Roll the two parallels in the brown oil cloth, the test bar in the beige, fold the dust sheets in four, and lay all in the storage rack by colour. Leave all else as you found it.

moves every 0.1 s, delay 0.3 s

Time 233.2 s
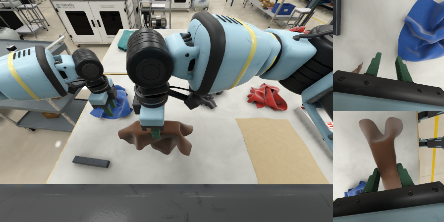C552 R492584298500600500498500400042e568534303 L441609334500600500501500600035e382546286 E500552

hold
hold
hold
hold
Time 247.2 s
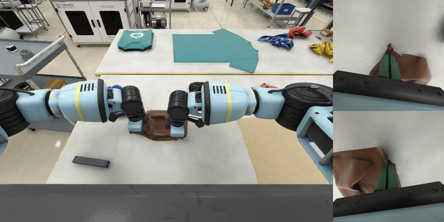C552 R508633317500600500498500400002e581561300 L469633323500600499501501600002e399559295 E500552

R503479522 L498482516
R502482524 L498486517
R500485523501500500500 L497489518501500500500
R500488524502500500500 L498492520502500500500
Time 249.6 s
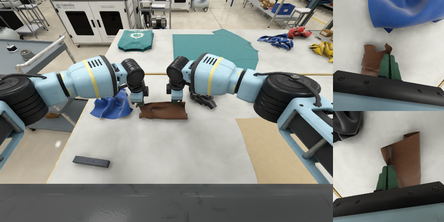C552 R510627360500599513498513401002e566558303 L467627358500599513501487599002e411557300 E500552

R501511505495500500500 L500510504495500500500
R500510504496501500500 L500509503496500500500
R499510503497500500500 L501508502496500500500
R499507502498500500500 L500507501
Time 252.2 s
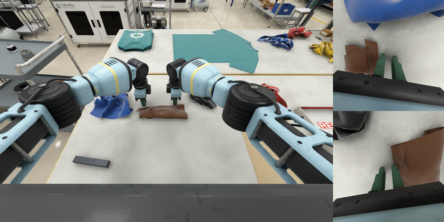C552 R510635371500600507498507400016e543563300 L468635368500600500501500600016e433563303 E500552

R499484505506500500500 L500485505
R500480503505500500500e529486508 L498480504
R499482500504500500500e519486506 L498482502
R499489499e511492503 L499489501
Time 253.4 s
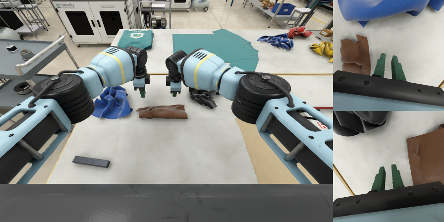C552 R509626376500598520498520402017e552557303 L467626374500600500501500600016e436558304 E500552

R485491481495501500500 L484474474
R484494479495501501506 L481484470499501500505
R483498477495500501500 L478491467499502499500
R483501476495500500506 L476495465499503499504
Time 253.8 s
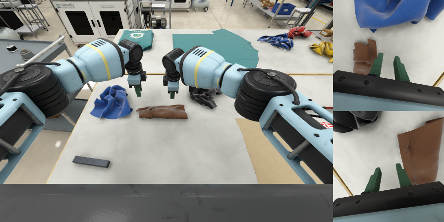C552 R505622370500599515498515401038e553555303 L463614367500600501501499600027e417551303 E500552

R484503475495500500500 L475497462499503500500e457495481
R487504477495500500506 L475498458499503500505e458494478
R490505480495500500500 L476499457499503500500
R491505483495500500500 L476501458499503500504
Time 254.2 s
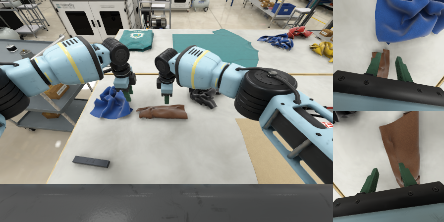C552 R497621360500600508497508400050e553555303 L453611352500600500505500600036e397549296 E500552

R494505488 L475503459499503499500
R496505492498500500503 L473503460499502499503
R498506494 L474505460499501500500
R499506495 L477508460499501500503e473499470
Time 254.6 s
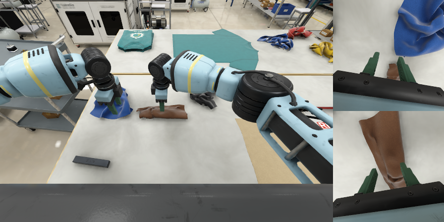C552 R493623352500600501497501400056e552557303 L442611334500600500509500600045e380548284 E500552

R500507496 L478512461
R499508497 L478514463
R499507498 L481513469500501500500
R499505499 L486509478
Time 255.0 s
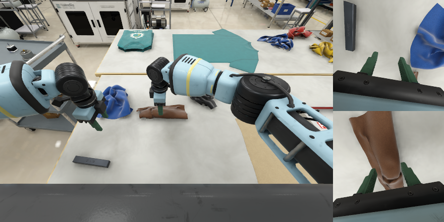C552 R492626349500600500497500400059e552558302 L432613317501600500511500599051e367549271 E500552

L493505487
R500501500 L498502495499500500504
hold
hold
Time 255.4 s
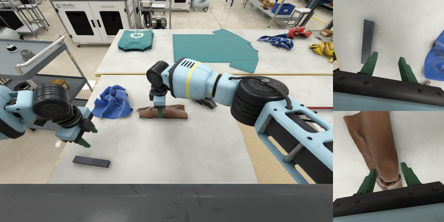C552 R492628348500600500497500400059e552559302 L424618305501600500512500599051e361550261 E500552

L500500500500500500497
hold
hold
R501502499
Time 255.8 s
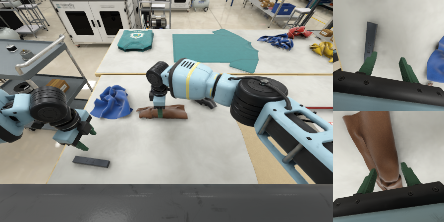C552 R492628348500600500497500400059e552559302 L424618304501600499512501599055e361550261 E500552

R501505498500500500503
R501509499
R500510499
R500510499500500500496e498502499
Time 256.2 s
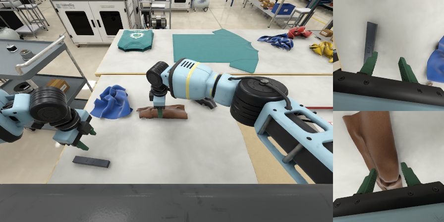C552 R492629348500600500497500400059e552560302 L424618304501600499512501599052e361550261 E500552

R500509499e498501500
R500506500
R500503500
hold
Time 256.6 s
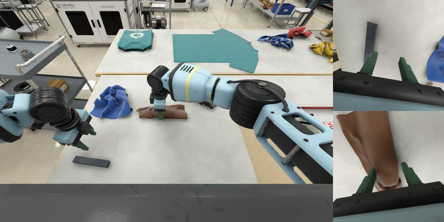C552 R492633348500600500497500400058e552561302 L424619304501600499512500599052e361550261 E500552

hold
R500501500500500500497
hold
R500500500500500500493
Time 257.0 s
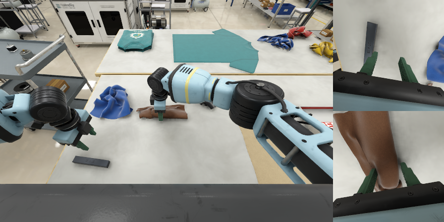C552 R492634347500600500497500400058e552562302 L424618304501600499512501599052e361550261 E500552

hold
R500500500500500500490
R500500500500500500490
hold
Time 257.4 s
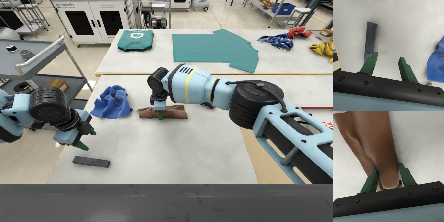C552 R492634348500600500497500400049e552562302 L424618304501600499512501599052e361550261 E500552

hold
R500500499500499500494
hold
R500500500500500500500
hold
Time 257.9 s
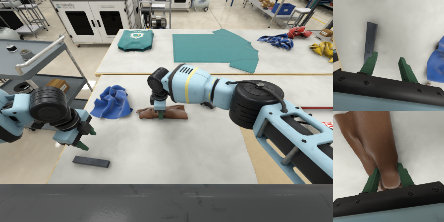C552 R492634348500600500497500400043e552562302 L424618304501600499512501599052e361550261 E500552

hold
hold
R500501500500500500490
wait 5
R499498499
R499494498
R498488498
R497483497
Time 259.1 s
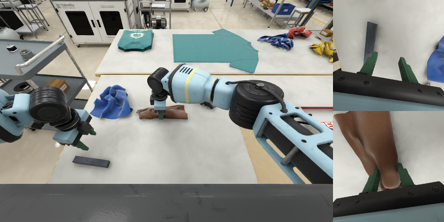C552 R492634347500600500498500400043e552562302 L424618304501600499512501599052e361550261 E500552

R499479495
R500476493
R501474492 L500500500
R500475491
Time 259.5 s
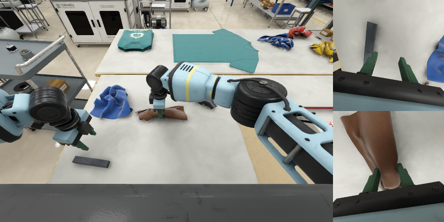C552 R491629346500600500498500400042e553559302 L424618304501600499512501599052e361550261 E500552

R500480492
R499486493
R500492496e503493501
Re501495500
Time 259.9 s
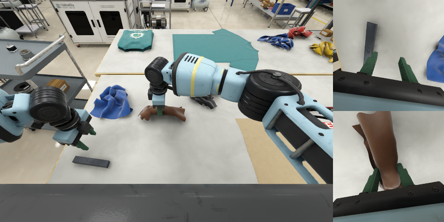C552 R491619343500600500498500400042e557554303 L424618304501600499512501599052e361550261 E500552

hold
R500498500
hold
hold
